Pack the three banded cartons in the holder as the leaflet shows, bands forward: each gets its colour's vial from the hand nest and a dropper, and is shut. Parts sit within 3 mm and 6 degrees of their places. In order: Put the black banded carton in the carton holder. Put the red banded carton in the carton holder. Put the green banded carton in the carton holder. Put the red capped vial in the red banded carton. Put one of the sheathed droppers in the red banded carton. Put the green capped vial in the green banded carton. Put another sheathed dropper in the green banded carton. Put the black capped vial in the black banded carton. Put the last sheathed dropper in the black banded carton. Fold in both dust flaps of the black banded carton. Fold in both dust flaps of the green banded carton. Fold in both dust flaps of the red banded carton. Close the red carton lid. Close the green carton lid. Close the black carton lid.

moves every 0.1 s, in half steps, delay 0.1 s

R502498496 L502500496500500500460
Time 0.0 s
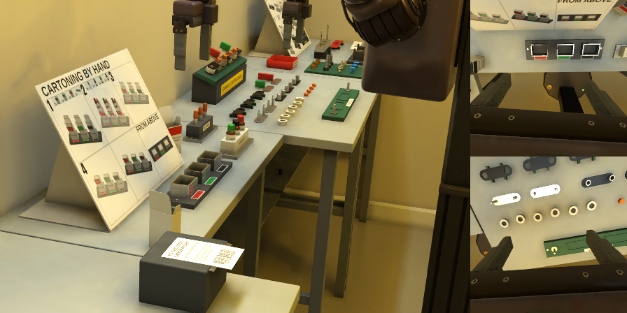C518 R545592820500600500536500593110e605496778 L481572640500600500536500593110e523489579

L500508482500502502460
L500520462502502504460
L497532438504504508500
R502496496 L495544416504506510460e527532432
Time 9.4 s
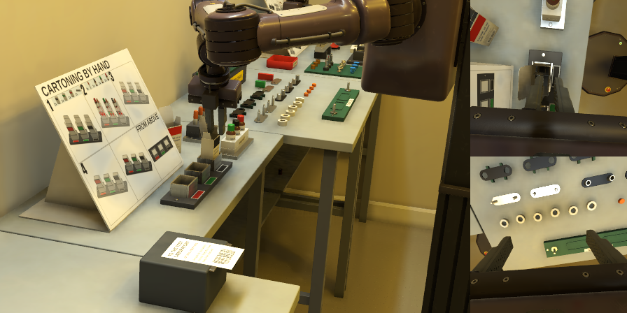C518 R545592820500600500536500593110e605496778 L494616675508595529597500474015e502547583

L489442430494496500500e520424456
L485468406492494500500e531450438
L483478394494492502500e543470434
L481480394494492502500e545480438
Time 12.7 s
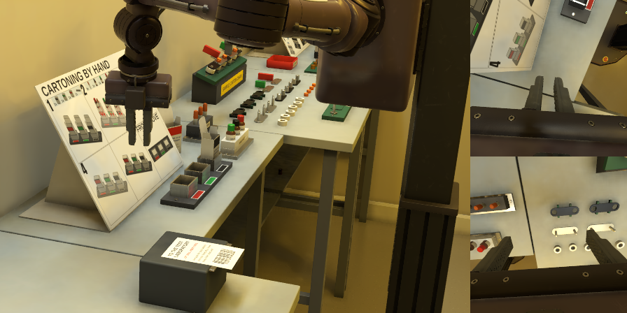C518 R501592787500600500527500596110e565496752 L461599587501598517600500496015e507527519

L506496501
hold
hold
L500500498
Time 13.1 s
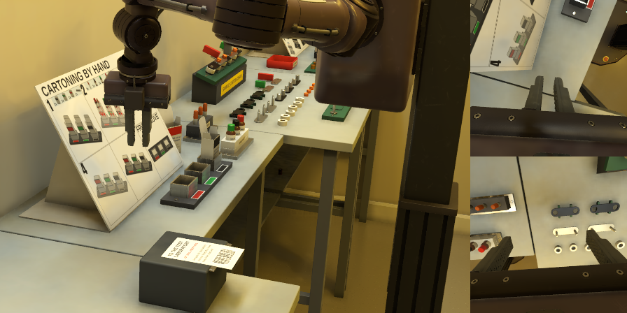C518 R501592787500600500527500596110e565496752 L461599587501599517600500496015e507527519

R502498498
R504498500500496502500
R508498503500494504500
R512500503499494506500
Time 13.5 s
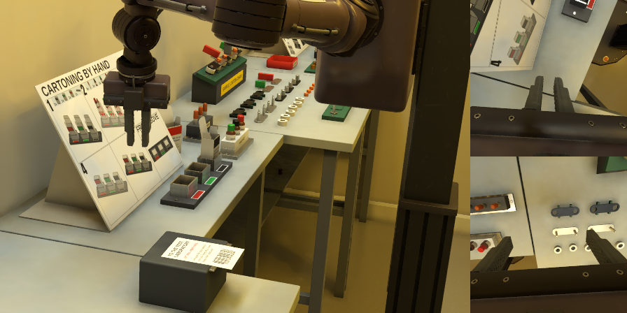C518 R501592787500600500525500597110e566496752 L460599587501598517600500496015e507527519

R514500503499492506500
R514502503499490508500
R512502503501488510500
R512504501501486510500
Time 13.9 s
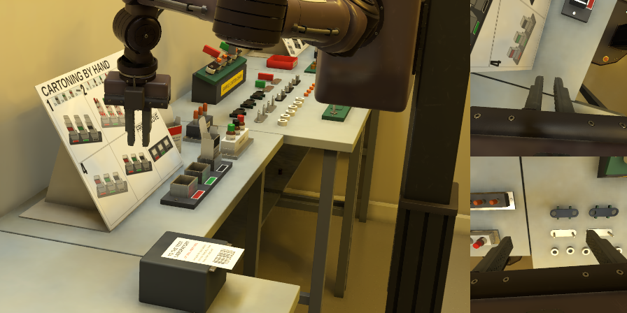C518 R504593788495600499519502598110e571497753 L460599587501599517600500496015e507527519

R510506497499482512500
R509510493499480514500
R507512491499480514500
R503514484499478516500
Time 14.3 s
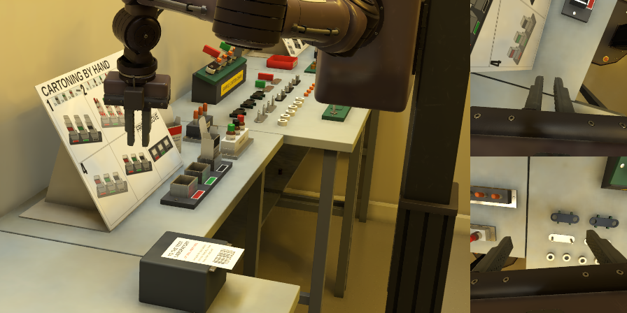C518 R505595788486599497506504600110e579500755 L460599587501598517600500496015e507527519

R496516476500474520500
R489518469500472522500
R481518460500470522500e535538511
R474516450502468524500e533546513
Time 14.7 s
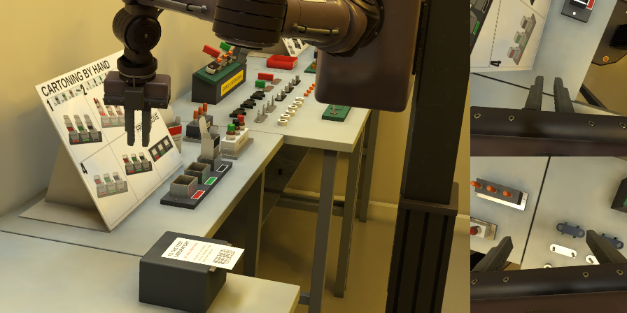C518 R504598784472596493486503599110e589505757 L460599587501599517600500496015e507527519

R463512441502466528500e531550513
R456508430501464530500e525554512
R451504419503464530500e519556512
R445498411503464530500e511560513
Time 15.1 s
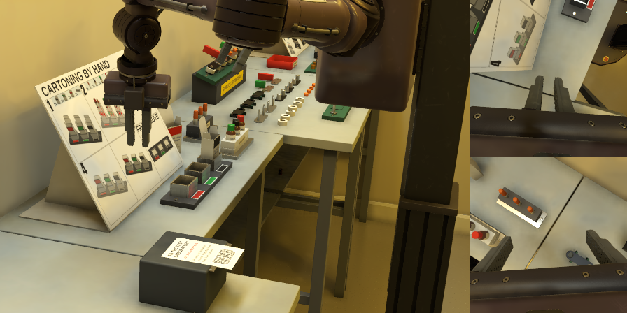C518 R496602771456588484460497592110e596516759 L460599587501599517600500496015e507527519

R446492405499466530500e501562512
R450488401498470528500e493560509
R457486398494474522500e491560513
R467486399491478515500e477556510
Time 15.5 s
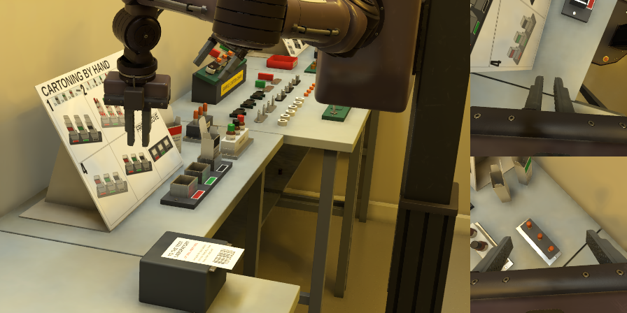C518 R484601750443577471440485578110e597528762 L460599587501599517600500496015e507527519

R475488399489478509500
R484490402488480503500
R490492403486482499500e461536507 Le500498502
R496490405488482495500e455530506
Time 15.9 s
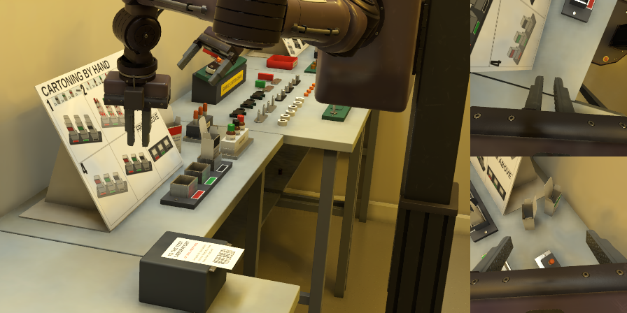C518 R477598728444570456429486569110e592539763 L460599587501599517600500496015e507527519

R501486402491478493500e445522507
R504488406493478491500e441516505
R507488414497478492500e444504503
R515488421501478490500e442500501
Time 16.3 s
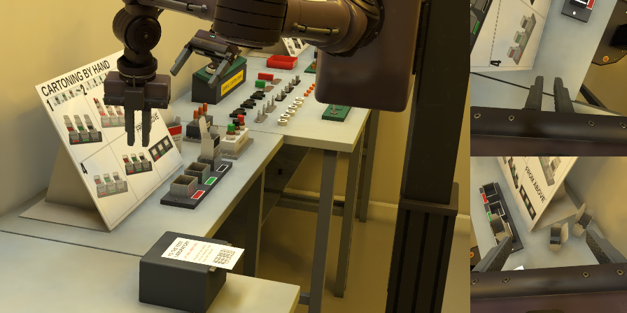C518 R477596707455569443419495558110e582543764 L460599587501599517600500496015e507527519

R520488429505478490500e440492501
R523492438509478491500e444482497
R525492448511480491500e444478497
R526494458513482489500e446470495
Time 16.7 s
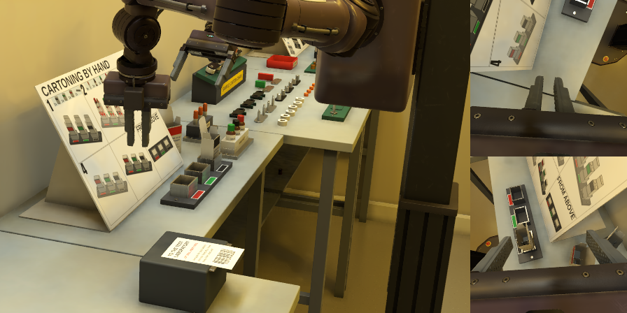C518 R480594691470574439410499543110e570541764 L460599587501599517600500496015e507527519

R529498468517482489500e449466492
R528498478519484492500e457458490
R527500488521486492500e459452486
R528500500523488492500e463458485
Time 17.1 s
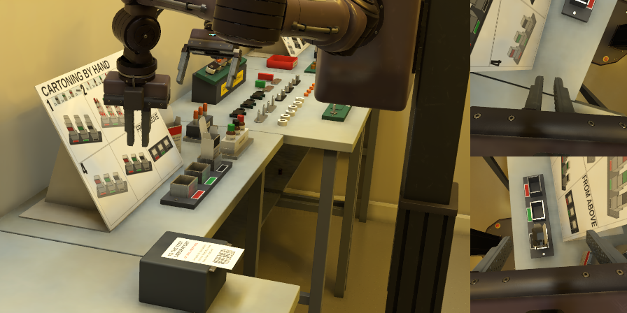C518 R486594684484582446405502530110e560533763 L460599587501599517600500496015e507526519

R527500508523490492500e469456485
R525500516525494492500e473450484
R520498522525496494500e477452482
R518498526523496494500e481454482
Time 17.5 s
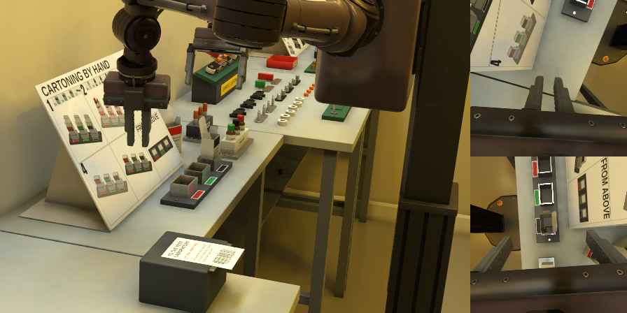C518 R491594685493592461403503524110e554523760 L460599587501598517600500496015e507527519

R520496528523498494500e484454481
R517494532522498496500e488458481
R515494533522500496500e492458481
R513492531520502498500e494460481
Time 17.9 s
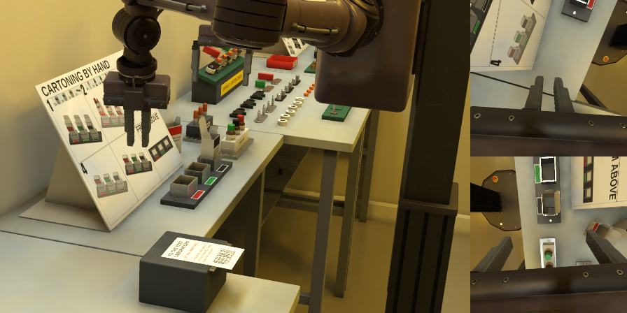C518 R495593691497597477403503522110e552513756 L460599587501598517600500496015e507527519

R512490529518502498500e495466484
R512492529516502497500e497470486
R510492527514502497500e497474486
R508492523512502499500e497478488
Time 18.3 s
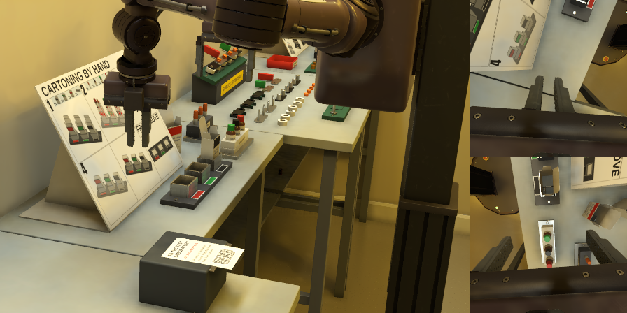C518 R497592698499600492403501524110e551506753 L460599587501598517600500496015e507527519

R506494519510502499500e499482492
R507494515506502501500e499488492
R505496510504502500500
hold
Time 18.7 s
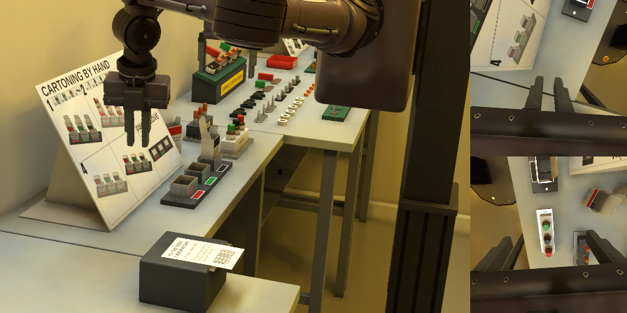C518 R498591702500600499403500526110e552502751 L460599587501598517600500496015e507527519

R504498502
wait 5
R504498500
hold
hold
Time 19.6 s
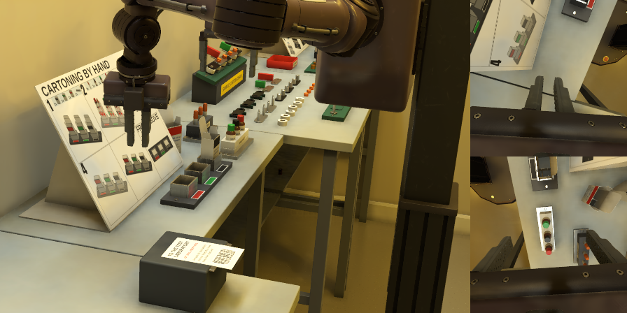C518 R498590703500600500404500526110e552501751 L460599587501598517600500496015e507527519

R476518500500512500460
R448538499500526500460
R426554498500536498460
R412560496500540500500e417522461
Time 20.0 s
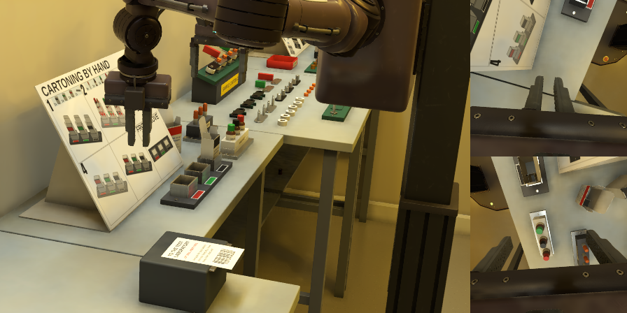C518 R490596703500600500408500539108e547503749 L461599587501598517600500496015e507527519

R412560498502540502460e423526459
R422554499502538502460e433532462
R444540499500530502460
R466524499500518502460
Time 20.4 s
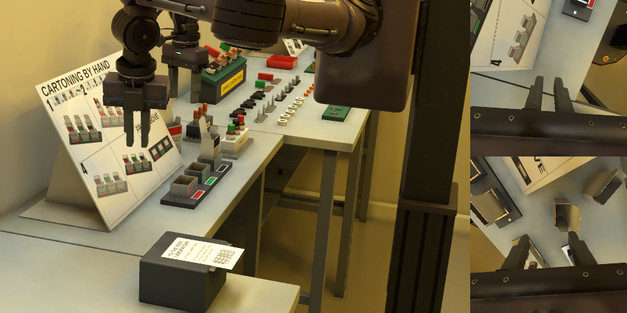C518 R472609702501600500423501564050e530508740 L460600587501598517600500496015e507527519

R486510501500508502472
hold
hold
hold
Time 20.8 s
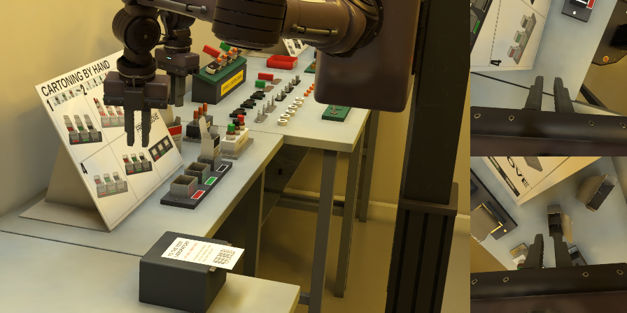C518 R468611702501600500427500568015e526511738 L460599587501598517600500496015e507527519

hold
R502524500
R502550498
R502562498500498500500
R500562500
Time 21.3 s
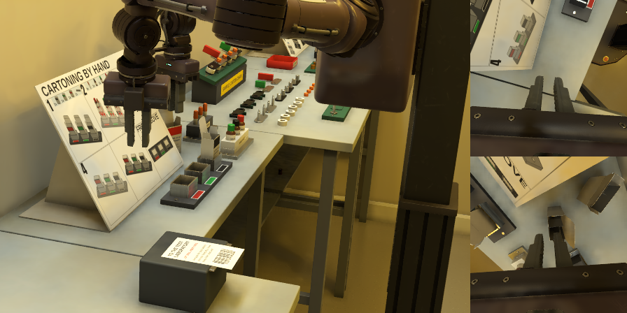C518 R468617701501600500427500568015e525514738 L460599587501598517600500496015e507527519

R502548500e488538501
R504530502e494530503
R504512502e496518502
Re498506500
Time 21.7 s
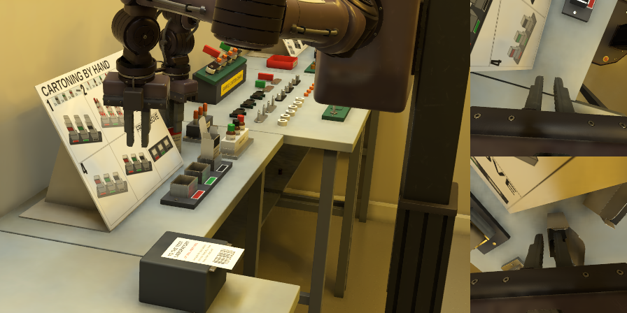C518 R468628701501600500426500568015e522522738 L460599587501598517600500496015e507527519

hold
R502500502500500500485
hold
hold
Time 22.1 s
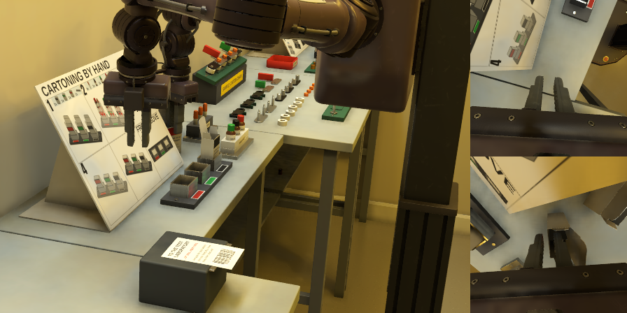C518 R468628702500600500426500568015e522522738 L460599587501598517600500496015e507527519

hold
hold
hold
hold
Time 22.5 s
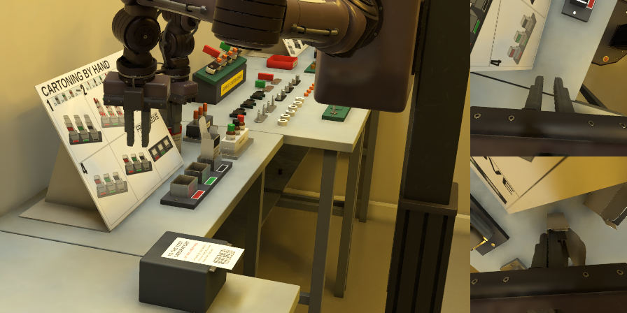C518 R468628702501600500426500568000e522522738 L460599587501598517600500496015e507527519

hold
R504472500
R504440498
R511416493
R517404485500498500500e522448502
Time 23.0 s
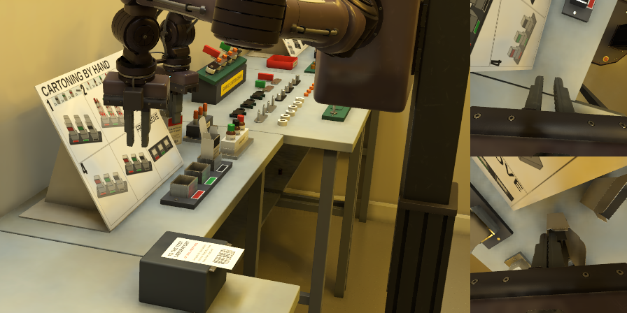C518 R468619701500600500426500568000e524519739 L460599587501598517600500496015e507527519

R527402472500494500500
R534406459500492500500
R537418445500490500500e512450481
R536430433500488498500e505442466
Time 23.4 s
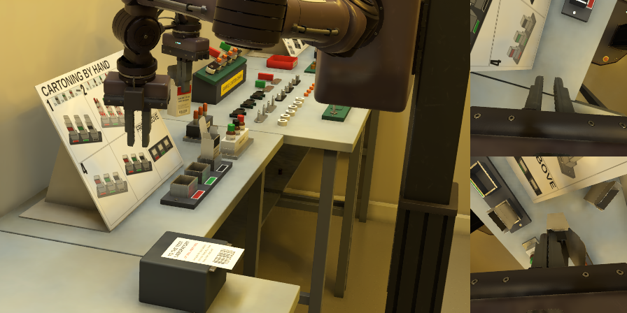C518 R474598694499600500423499564000e529508739 L460599587501598517600500496015e507527519

R535444419500484498500e494452457
R532456408500482500500e491452447
R530470404500482500500e481462440
R529484400500480498500e471480439
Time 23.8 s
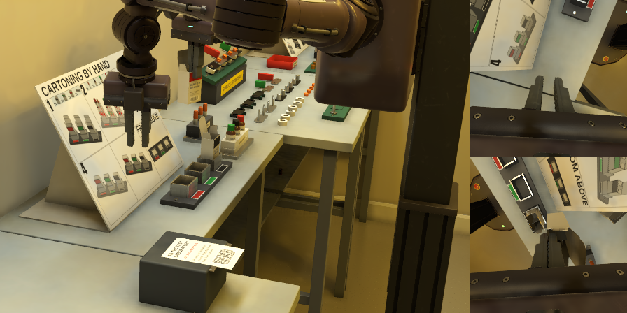C518 R481587675500600501416499554000e529496730 L460599587501598517600500496015e507527519

R525500400498480498500e463494437
R521512399498480500500e460502432
R514530403498480500500e456514426
R508548410500480500500e454524424
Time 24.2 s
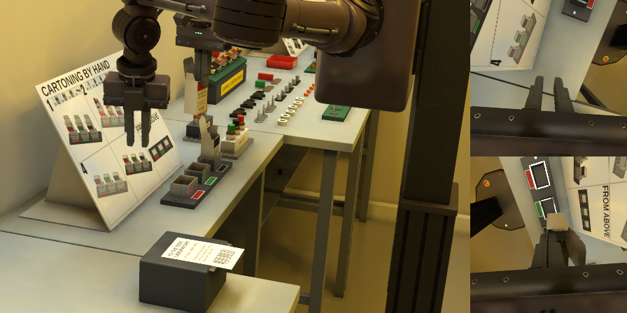C518 R486588652500600501409500540000e522494716 L460599587501598517600500496015e507526519

R501564422500482500500e452542432
R495576437498486500500
R490580457498490502500
R488574471500492502500
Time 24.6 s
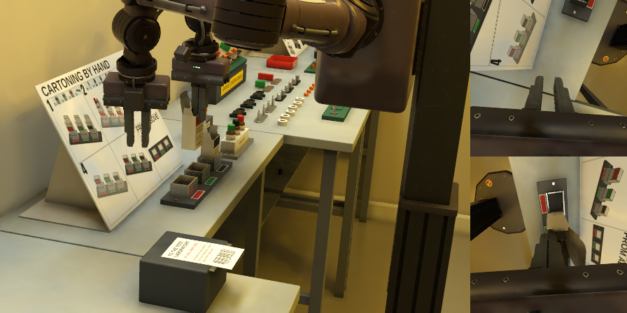C518 R485603635501600501404501529000e512502700 L460599586501598517600500496015e507527519

R491556483
R495534492498498502500
R498514498
R502504502
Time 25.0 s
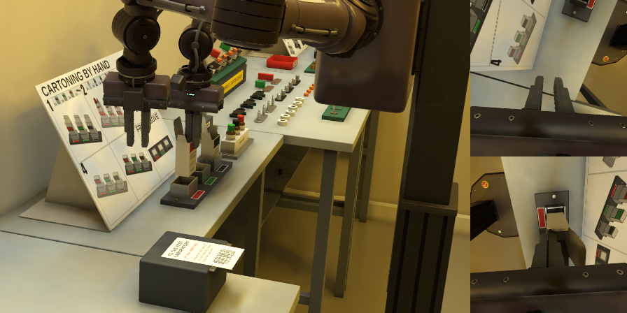C518 R483614632500600501403500526000e507510694 L460599587501598517600500496015e507527519

R504500502500500500500
R502498502
R502498502
hold
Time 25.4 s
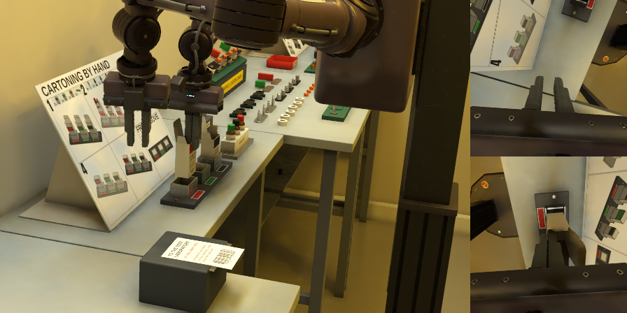C518 R483615632500600501403500526000e507510693 L460599587501598517600500496015e507527519

hold
hold
R504498504
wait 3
R500512498
